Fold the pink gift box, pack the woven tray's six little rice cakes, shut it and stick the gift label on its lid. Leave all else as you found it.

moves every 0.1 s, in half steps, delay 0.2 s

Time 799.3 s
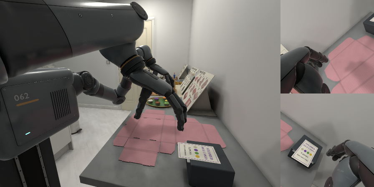C515 R508538335501600500595499468096t517487622i529606624m506607625r482607621e444504262 L526538428502600500405501532096t517513622i529394623m506393625r482393621e458561467

hold
R500496500 L500496500
R500486500e500488500 L500486500e500488500
R500474500e500474500 L500474500e498474499
R498462499e500460500 L498462499e498462499
R498452499e500454500 L498454499e502454501
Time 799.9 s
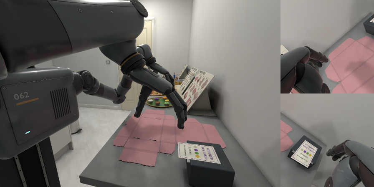C515 R508536335501600500595499468096t517487622i529606624m506607625r482607621e444503262 L526536428502600500405501532096t517513622i529394623m506393625r482393621e459560467

R500446500e499452502 L500446500e506450502
R500452500e499456502 L500452500e504454499
R500458500e500458500 L500458500e500458500
R500456500e500458500 L500456500e500458500
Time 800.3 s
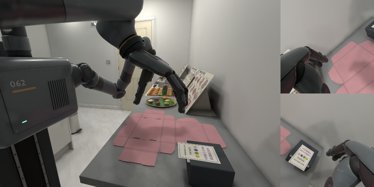C515 R508526335501600500595499468096t517487622i529606624m506607625r482607621e444494262 L526526428502600500405501532096t517513622i529394623m506393625r482393621e459551467

R500458500e500458500 L500458500e500458500
R498460499e500460500 L498458499e500460500
R498460499e500460500 L498460499e500460500
R500460500e500460500 L500460500e500460500
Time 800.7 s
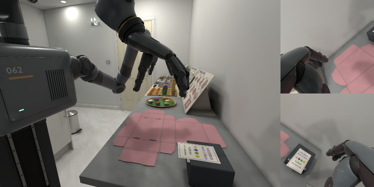C515 R508517335501600500595499468096t517487622i529606624m506607625r482607621e444485262 L526517428501600500405501532096t517513622i529394623m506393625r482393621e460542467

R500460500e500460500 L500460500e500460500
R500460500e500460500 L500460500e500460500
R500462500e500460500 L500462500e498462499
R500460500e500460500 L500460500e500460500
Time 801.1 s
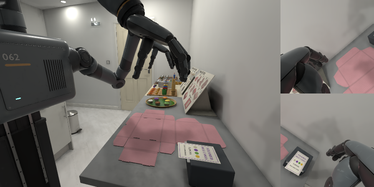C515 R508508335501600500595499468096t517487622i529606624m506607625r482607621e444476262 L526508428501600500405501532096t517513622i529394623m506393625r482393621e460533467

R500462500e500462500 L500462500e498462499
R500470500e501464498 L500470500e494466500
R500484500e501476498 L498484499e492480499
hold
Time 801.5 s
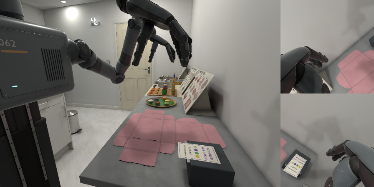C515 R508500335501600500595499468096t517487622i529606624m506607625r482607621e444467262 L526500428502600500405501532096t517513622i529394623m506393625r482393621e459524467

hold
hold
hold
R498498499 L500498500
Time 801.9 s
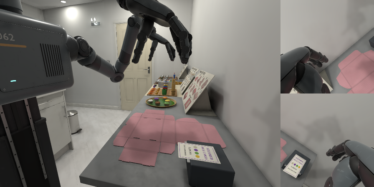C515 R508499335501600500595499468096t517487622i529606624m506607625r482607621e444465262 L526499428501600500405501532096t517513622i529394623m506393625r482393621e458522467

B500500498
B500500492
B500500482
B500500470
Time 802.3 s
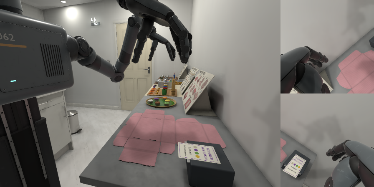C515 R508499334501600500595499468096t517487622i529606624m506607625r482607621e444465262 L526499428502600500405501532096t517513622i529394623m506393625r482393621e459522466

R499500496 L499498496 B500500461
L500498494 B500500453
B500500446
B500500439
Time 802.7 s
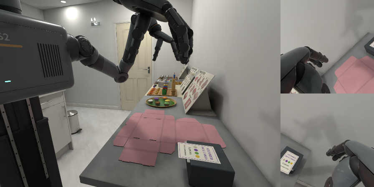C515 R504499323500600500591499460096t517487622i529606623m506607625r482607621e436464258 L531499415501600500409501541096t517513622i529394623m506393625r482393621e466522461

B500500433
R499500497 B500500427
L499500497 B500500423
B500500420
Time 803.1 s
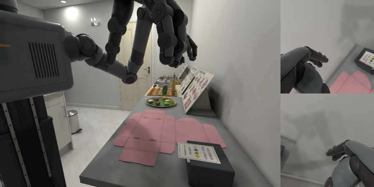C515 R494499302500600500582499443096t517487622i529606623m506607625r482607621e416465251 L538499387501600500418501557096t517513622i529394623m506393625r482393621e481522445

R498498499 B500500418
R497498501 L498498499 B500500416
B500500416
B500500418
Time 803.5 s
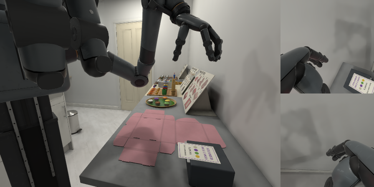C515 R476499278500600500567500425096t517487622i529606623m506607625r482607621e388465248 L538499351501600500434501575096t517513622i529394623m506393625r482393621e497522422

B500500421
B500500425
B500500430
B500500436
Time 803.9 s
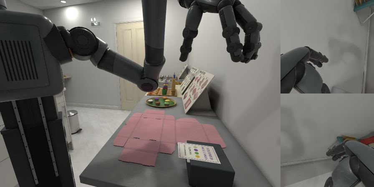C515 R452499260500600500547499412096t517487622i529606623m506607625r482607621e358465251 L529499315501600499454501589096t517513622i529394623m506393625r482393621e506522393

L501500503 B500500442
B500500450
R502500501 L501500503 B500500458
B500500468
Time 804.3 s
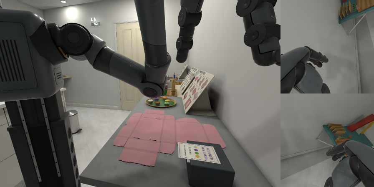C515 R430499250500600500530499405096t517487622i529606623m506607625r482607621e336465259 L517499290501600499471501596096t517513622i529394623m506393625r482393621e509522370

L501500503 B500500477
R503498503 L503500503 B500500487
B499500495
B493500501
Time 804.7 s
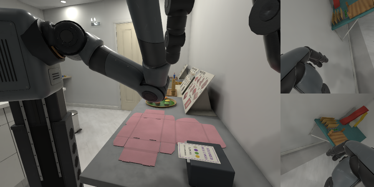C515 R420499247500600500521499402096t517487622i529606624m506607625r482607621e325465265 L510499279501600499479501598096t517513622i529394623m506393625r482393621e509522357

R502500501 L501500503 B483500504
B472500506
B463500507
B454500508
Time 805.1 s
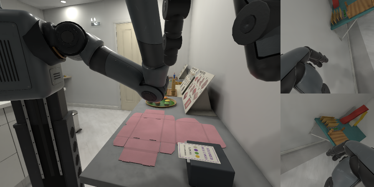C515 R420500250500600500521500402096t517487622i529606623m506607625r482607621e324465268 L510499282501600499479501598096t517513622i529394623m506393625r482393621e508522360

B446499510
B440499511
B435499511
B432499510
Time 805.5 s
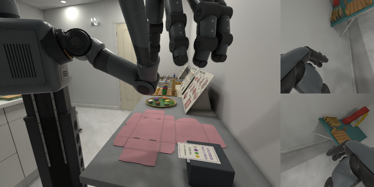C515 R418499272500600500524500403096t517487622i529606623m506607625r482607621e323465285 L507499307501600499477501597096t517513622i529394623m506393625r482393621e504522381

B431499511
B432499510
B435499510
B439499510
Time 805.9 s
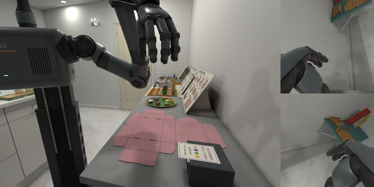C515 R415499302500600499527499404096t517487622i529606623m506607625r482607621e320465311 L503499340501600499473501596096t517513622i529394623m506393625r482393621e497522413

B444500509
B451500507
B460500506
B470500506
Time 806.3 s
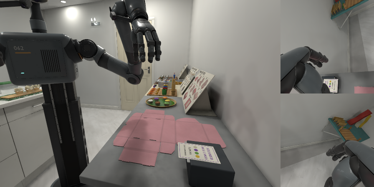C515 R411499328500600499530499404096t517487622i529606623m506607625r482607621e316465335 L498499368501600499471502596096t517513622i529394623m506393625r482393621e490522442

B480500503
hold
B499500504
B502500512
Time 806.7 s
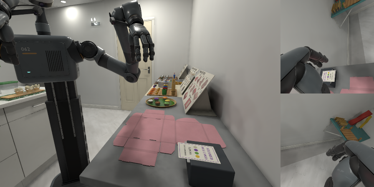C515 R409499340500600499531499405096t517487622i529606623m506607625r482607621e313464347 L495498382501600498469502595096t517513622i529394623m506393625r482393621e486522457

B503500523
R502498505 L502498505 B505500533
B506500542
L502500505 B507500550
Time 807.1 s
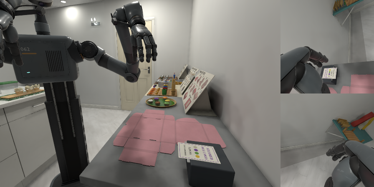C515 R414499340500600500535500406096t517487622i529606623m506607625r482607621e317465346 L499499385501600499466501594096t517513622i529394623m506393625r482393621e486522461

B509500558
B510500564
B510501570
R501500503 L501500503 B511501575
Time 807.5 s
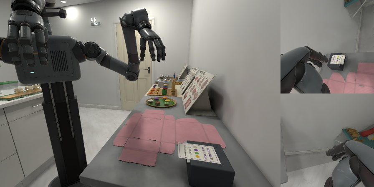C515 R433499347500600500549499413096t517487622i529606623m506607625r482607621e334464337 L509499404501600499452501587096t517513622i529394623m506393625r482393621e485522475

B512501579
B512501582
R502500501 B512501584
B512501584
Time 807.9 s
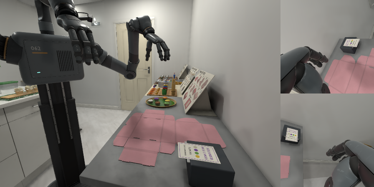C515 R458499360500600500567499426096t517487622i529606623m506607625r482607621e362464329 L519499433501600499433501575096t517513622i529394623m506393625r482393621e480522497

B512501582
B512501580
B511501577
B511501572
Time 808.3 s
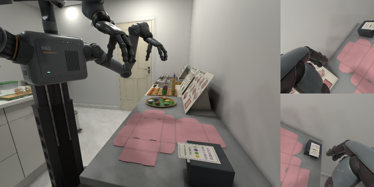C515 R481499381500600500583500444096t517487622i529606623m506607625r482607621e396464328 L523499467501600500417501556096t517513622i529394623m506393625r482393621e469522519

B510501566
B509501560
R497500497 B507501552
B506501544
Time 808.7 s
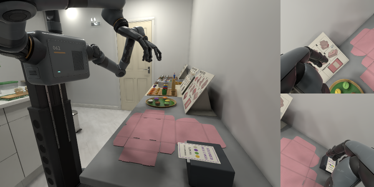C515 R496499403500600500593500463096t517487622i529606623m506607625r482607621e425464334 L519499496501600500407501538096t517513622i529394623m506393625r482393621e455522536

L499498497 B505501534
R499498497 B504500525
B503500515
R499500496 L499500496 B501500507
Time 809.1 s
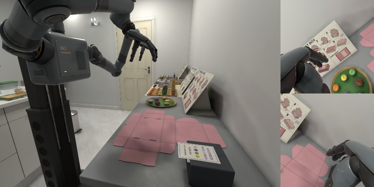C515 R502499418501600500597499475096t517487622i529606623m506607625r482607621e442464340 L513499512502600500403501526096t517513622i529394623m506393625r482393621e444522545

hold
hold
hold
hold
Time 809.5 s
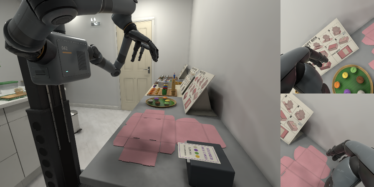C515 R503499419501600500597499477096t517487622i529606623m506607625r482607621e445464342 L512499514501600500403501524096t517513622i529394623m506393625r482393621e442522547

L502500501
hold
hold
hold
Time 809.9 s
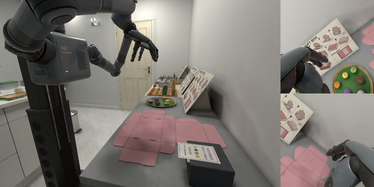C515 R503499419501600500597499477096t517487622i529606623m506607625r482607621e445465342 L512499514501600500403501524096t517513622i529394623m506393625r482393621e442522547

Lm500501500
Lm500515500r501508501
Lm500547486r503537497
Li500501500m500555466r505562472
Lm500541455r504554453
Lm500517466r501526453
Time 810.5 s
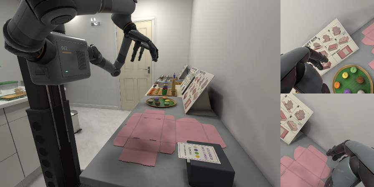C515 R502499419501600500597499477096t517487622i529606623m506607625r482607621e445465342 L512499514501600500403501524092t517513622i529394623m506415623r483407622e442522547

Lm500505483r500505473
hold
Lr500500496
Rm500499500
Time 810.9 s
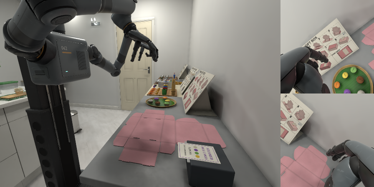C515 R502499419501600500597499477096t517487622i529606623m506607625r482607621e445464342 L512499514502600500403501524071t517513622i529395624m506456577r487460570e442522547

Rm500485500r501492501 Lr500500499
Rm500453486r503463497
Ri500499500m500445466r505438472
Rm500459455r504447451
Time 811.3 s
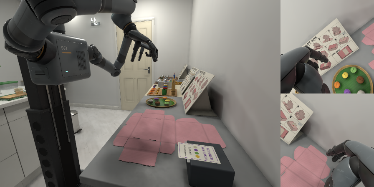C515 R502499419501600500597499477096t517487622i529606623m506596625r483601622e445464342 L512499514501600500403501524071t517513622i529395624m506456575r487460567e442522547

Rm500483465r501474456
Rm500495483r500494476
Rr500498492
Rr500500495
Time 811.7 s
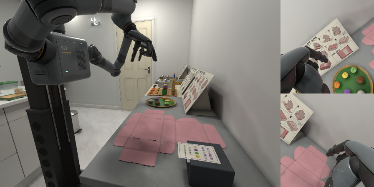C515 R502499419501600500597499477071t517487622i529605624m506545578r487540574e445464342 L512499514501600500403501524071t517513622i529395624m506456575r487460567e442522547

Rr500501496
R497504503503500503500
R491510507506498506500
R487516512512498509500e498508495
